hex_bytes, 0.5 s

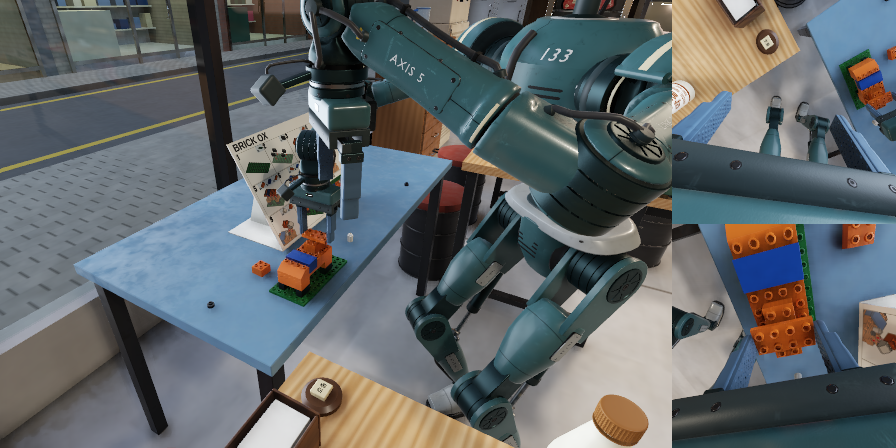R -42 470 769, 1 100 0, -86 1 51, 63. L 1 216 466, 0 100 0, -26 0 97, 110. Base. Camera 575, 0 50 86, 100 0 0

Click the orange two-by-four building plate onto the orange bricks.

80080486F800800800850800800800800800800000800800800
